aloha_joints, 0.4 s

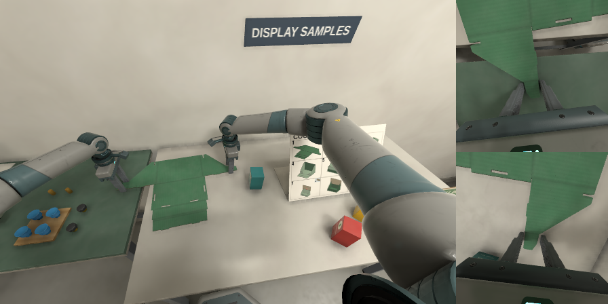R joints 81 22 -106 75 87 -69 -37, 686 -136 12, 0 0 -100, 100 2 0, 46. L joints 66 44 -80 75 75 -80 -58, 678 368 12, 0 0 -100, -100 -1 0, 45. Torso joints 804. Base. Head -11 45. Camera 136 -15 682, 69 -14 -71, -20 -98 0
[1.157, 0.764, -1.389, 1.316, 1.309, -1.389, -1.014, 0.35, 1.413, 0.387, -1.853, 1.303, 1.510, -1.202, -0.637, 0.36, 0.804, 0.000, 0.000, 0.000, -0.200, 0.780]

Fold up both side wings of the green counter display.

[1.155, 0.763, -1.389, 1.312, 1.309, -1.385, -1.016, 0.24, 1.411, 0.387, -1.854, 1.304, 1.508, -1.201, -0.635, 0.24, 0.804, 0.000, 0.000, 0.000, -0.198, 0.779]
